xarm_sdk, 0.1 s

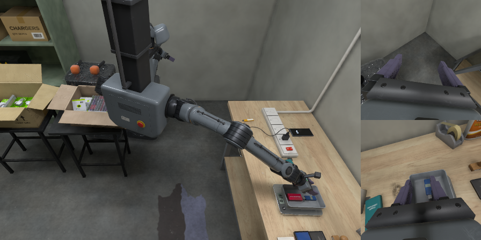R 28 -971 983, 29 -73 -62, -93 -37 0, 46. L 722 163 1099, 69 -32 -64, -42 -91 0, 94. Base. Camera -762 -539 2021, 66 26 -71, 39 -92 3
right.set_servo_cartesian([28.0, -970.6, 983.2, -179.9, -51.3, -68.5])
right.set_gripper_position(419)
left.set_servo_cartesian([722.3, 163.2, 1099.0, -180.0, -49.9, -25.1])
left.set_gripper_position(850)
base.move(0.0, 0.0, 0.0)

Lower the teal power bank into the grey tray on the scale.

right.set_servo_cartesian([55.0, -932.1, 1001.3, -179.5, -50.9, -69.3])
right.set_gripper_position(648)
left.set_servo_cartesian([722.4, 163.6, 1099.3, -180.0, -49.9, -25.1])
base.move(-0.1, 0.2, 0.0)
